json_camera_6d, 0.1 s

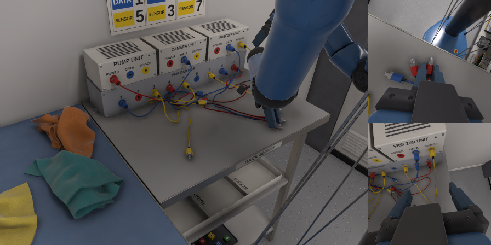R 298 -299 1121, -32 42 85, 82 -33 47, 94. L 305 0 1047, 31 90 31, -64 44 -63, 19. Base. Camera 629, 2 -81 -59
{"right": {"position": [0.298, -0.299, 1.121], "rotation": [-0.476, -0.845, 0.243, 0.819, -0.326, 0.473], "gripper": 0.094}, "left": {"position": [0.305, 0.000, 1.047], "rotation": [0.702, 0.009, -0.712, -0.643, 0.439, -0.628], "gripper": 0.019}, "base": [0.000, 0.000, 0.000]}

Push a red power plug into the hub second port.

{"right": {"position": [0.298, -0.299, 1.121], "rotation": [-0.477, -0.845, 0.242, 0.818, -0.327, 0.473], "gripper": 0.094}, "left": {"position": [0.305, 0.000, 1.047], "rotation": [0.703, 0.010, -0.712, -0.643, 0.439, -0.628], "gripper": 0.000}, "base": [0.000, 0.000, 0.000]}
